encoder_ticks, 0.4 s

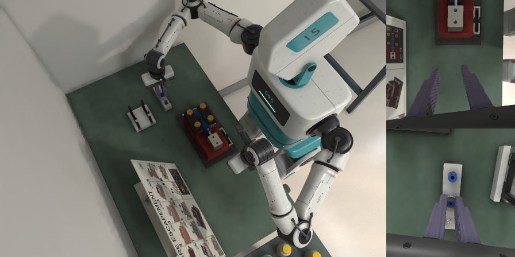R joints 74 74 -79 109 84 -87 -50, 409 -376 862, 0 0 -100, 100 -8 0, 14. L joints 69 33 -40 128 -83 115 -173, 334 106 1034, 4 -27 -96, -99 -15 0, 40. Torso joints 340. Base. Camera 632 372 2118, -19 -38 -91, -88 48 -1
2887,2884,1146,3290,3004,1058,1478,14,2834,2428,1598,3503,1105,3356,85,40,340,0,0,2048

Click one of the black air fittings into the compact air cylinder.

2891,2883,1149,3288,3008,1051,1477,0,2834,2429,1598,3503,1105,3356,85,40,340,0,0,2048
